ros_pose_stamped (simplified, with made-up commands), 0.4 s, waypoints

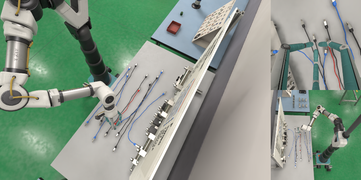R 530 -347 99, 27 -27 -92, -63 67 -38, 18, tips 0 -15 199, 13 8 199, -14 8 199. Base. Camera 709 -396 1038, -22 33 -92, 81 59 2
pose: {position: {x: 0.5296, y: -0.3465, z: 0.0990}, orientation: {x: -0.362, y: 0.911, z: -0.179, w: 0.079}}
gripper: {position: 0.0182}
thumb: {thumb_x: 0.0000, thumb_y: -0.0155, thumb_z: 0.1994}
index: {index_x: 0.0130, index_y: 0.0080, index_z: 0.1993}
middle: {middle_x: -0.0136, middle_y: 0.0081, middle_z: 0.1993}
base: {forward: 0.0000, left: 0.0000, turn_left: 0.000}

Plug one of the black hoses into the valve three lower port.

pose: {position: {x: 0.4953, y: -0.3384, z: 0.0739}, orientation: {x: -0.164, y: 0.935, z: -0.308, w: 0.061}}
gripper: {position: 0.0187}
thumb: {thumb_x: 0.0000, thumb_y: -0.0153, thumb_z: 0.1989}
index: {index_x: 0.0129, index_y: 0.0081, index_z: 0.1993}
middle: {middle_x: -0.0143, middle_y: 0.0082, middle_z: 0.1993}
base: {forward: 0.0000, left: -0.0001, turn_left: 0.000}
